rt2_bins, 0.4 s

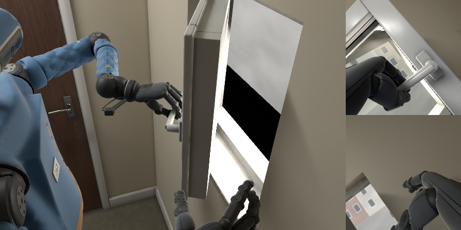R 403 -417 1650, 53 84 -10, 82 -48 30, 96, tips 17 -13 122, 29 106 124, 6 107 125, -18 107 121. L 477 -31 1537, 63 -34 -70, -60 36 -71, 0, tips 16 -38 123, 24 -51 123, 6 -47 123, -13 -53 120. Camera 232 -714 2060, 26 77 -59, 95 -32 0

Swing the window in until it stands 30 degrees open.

0 128 128 128 128 128 128 0 128 128 128 128 128 128 128 128 128 128 128 128 124 129 133 128 129 127 240 128 134 128 129 123 128 128 121 128 128 124 128
